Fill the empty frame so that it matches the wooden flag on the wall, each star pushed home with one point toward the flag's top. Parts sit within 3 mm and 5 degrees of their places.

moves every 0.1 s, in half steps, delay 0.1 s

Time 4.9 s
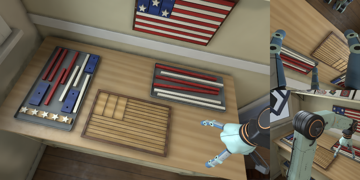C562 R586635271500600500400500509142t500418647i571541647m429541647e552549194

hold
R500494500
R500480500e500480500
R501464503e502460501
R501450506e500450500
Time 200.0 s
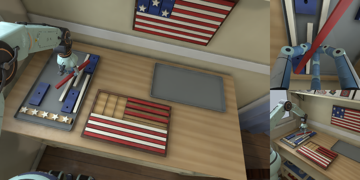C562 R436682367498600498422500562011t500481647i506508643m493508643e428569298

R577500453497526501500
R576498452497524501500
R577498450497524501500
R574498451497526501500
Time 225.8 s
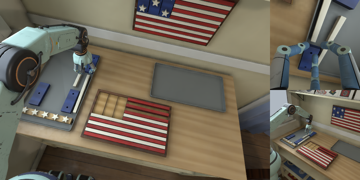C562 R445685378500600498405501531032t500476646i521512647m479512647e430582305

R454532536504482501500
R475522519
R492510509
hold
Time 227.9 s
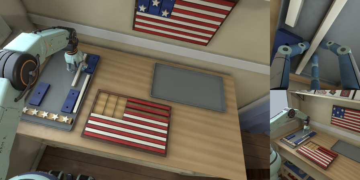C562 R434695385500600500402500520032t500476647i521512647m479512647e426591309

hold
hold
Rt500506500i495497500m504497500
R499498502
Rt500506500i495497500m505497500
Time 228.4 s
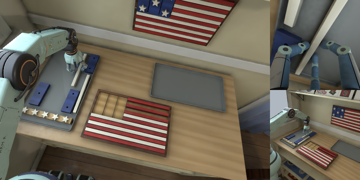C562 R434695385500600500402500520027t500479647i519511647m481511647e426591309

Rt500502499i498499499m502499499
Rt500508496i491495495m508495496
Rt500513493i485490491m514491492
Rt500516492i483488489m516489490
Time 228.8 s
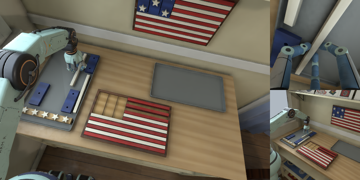C562 R434695385500600500402500520021t500481647i515510646m484510646e426591309

Rt500516492i488488492
Rt500517492i490489492m510490493
Ri491489493
hold
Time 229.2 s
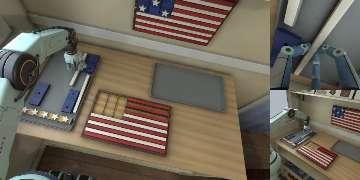C562 R434695385500600500402500520010t500482646i506508643m493508642e426591309

hold
R501492498t500516492m507491494
R501486498i492490494m507491495
R500484500
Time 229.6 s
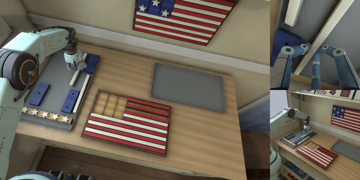C562 R434693385500600500402500520010t500482646i506508643m493508642e426590308

R500484500
R502478497t500515493i493490494m506491495
R502472494
R501480496i494490495m505491496
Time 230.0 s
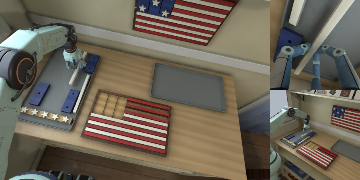C562 R434689384500600500402500520010t500482646i506508643m493508643e426586307

Rt500514493
Ri495490495m504491496
hold
R503498499t500514494i496490496
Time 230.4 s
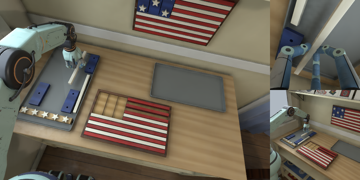C562 R434688384500600500402500520010t500482646i506508643m493508643e426586307

R508490496500502500500
R514484493
R516480491499504502500i496491496m503492497
R519480489499506502500t500513493i497491496m502492497
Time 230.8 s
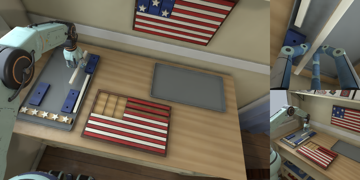C562 R437685383500600500403500522010t500481647i506508643m493508643e427583306

R538476480498512499500t500513494i498492497m501493498
R556474470497522501500
R565484464497528501500i498491497
R568496464497530501500t500514494i497491497m502492497
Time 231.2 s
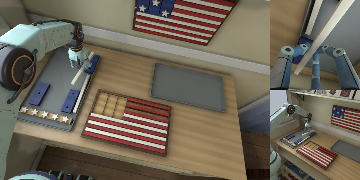C562 R447681377499600499407500536010t500481647i506508643m493508643e433577302

R569500465497532501500
R569500465497532501500
R568500464497532501500
R568500464497532501500t500513494i499491497m501493498
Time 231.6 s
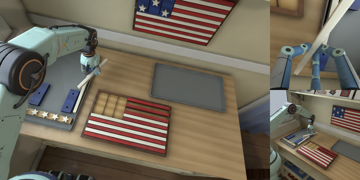C562 R461681369498600498417500556010t500481647i506508643m492508643e439575299

R567500465496532502500
R569502465496532502500t500512494m500493498
R569504465497530501500i500492498
R569504465497532501500
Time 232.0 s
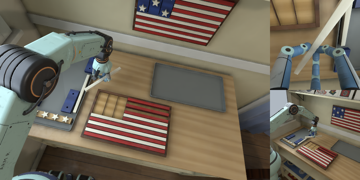C562 R478681361496600496435500576011t500481647i506507643m492507643e449574295

R569502465497532501500t500514494i499491497m501493498
R571500463497532501500t500515493i497491496m502492497
R569498462497532501500t500516493i497490496m503492497
R568498464496532499500t500515493
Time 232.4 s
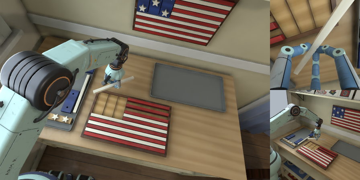C562 R493681352494600495456501590010t500481647i506507643m492507643e458575291

R568502464496532499500
R569504465497532501500
R569502465497532501500
R572500464498532499500
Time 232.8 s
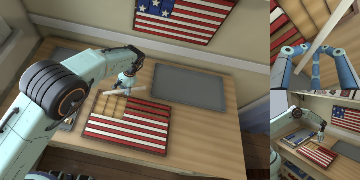C562 R508682344492600495479504598010t500481647i506507643m492507643e466578288

R571500463497532501500
R571500463497532501500
R569500465497532501500i498490496m502492497
R569502465497532501500
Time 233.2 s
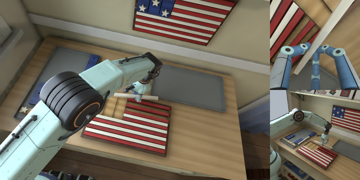C562 R524682336490599495504505600010t500481647i506507643m492507643e475583283

R567508465498526499500
R560518468500520500500
R541520479500512500500
R521516490
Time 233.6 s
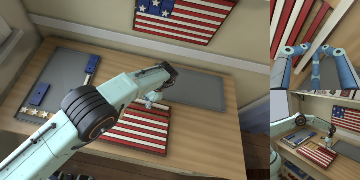C562 R536685330489599496519506598010t500481647i506507643m492507643e482590280

R507508497
hold
hold
R499500497499498502500
R498502496497498505500
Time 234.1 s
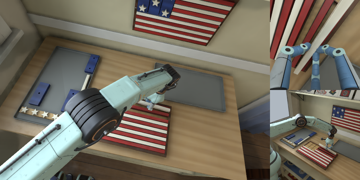C562 R537686329489599496519506598010t500481647i506507643m492507643e483591280

R499508497
R501514498497500501500
R501516498497500501500
R500516500497500501500
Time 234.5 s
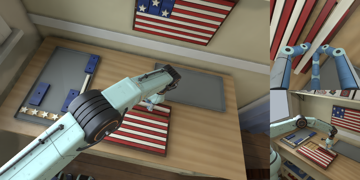C562 R537687329487599494518509598010t500481647i506507643m492507643e483594280

Rt500516492
hold
hold
R500502500
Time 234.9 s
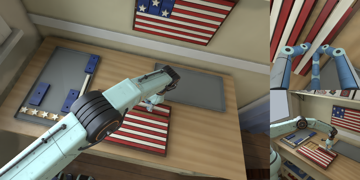C562 R537689329487599493518510598010t500481647i506507643m492507643e484596281

R499502502t500517492i497489496m502491497
R499502502
R500504500
hold
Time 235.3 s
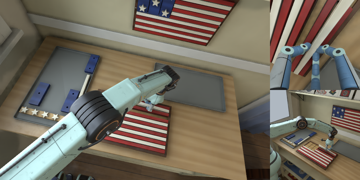C562 R537690329487599493518510598010t500481647i506507643m492507643e484596281

R500504500
hold
R500502500t500516492i498489496m501491497
hold
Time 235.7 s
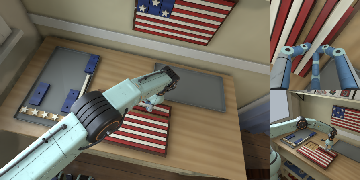C562 R537690329487599493518510598010t500481647i506507643m492507643e484597281

hold
R503500499
R506500499
R506500499
R506500499
hold
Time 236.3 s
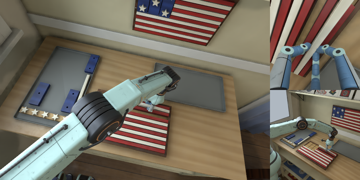C562 R538690329487599493518510598010t500481647i506507643m492507643e484598281

hold
Rt500509496i498495498m501496499
Rt500500501i499500500m501500500
Rt500498500i502501500m498501500
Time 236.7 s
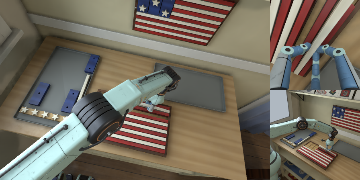C562 R538690329487599493518510598011t500480647i507508643m493508643e484598281

Rt500496500i504502500m496502500
Rt500496499i504502500m495502500
hold
Ri503501501
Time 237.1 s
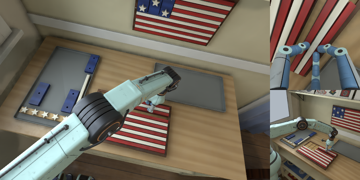C562 R538690329487599493518510598019t500476647i510510643m489510643e484598281

Ri506501502m495501502
Rt500501500i508501502m494501503
R500498500m494501503
R500498500i504501501m493502503
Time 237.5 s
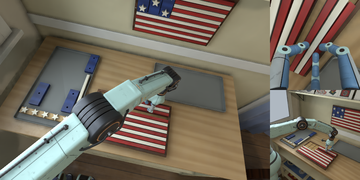C562 R538690329487599493518510598025t500476647i517511645m485510644e484598281

R500498500m493502503
R502498501
Rm494502502
R500500500
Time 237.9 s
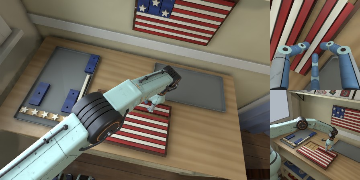C562 R538689329487599493518510598029t500476647i519512646m481511646e484598281

Rm496502501
hold
R499494502
R497482501m498502501
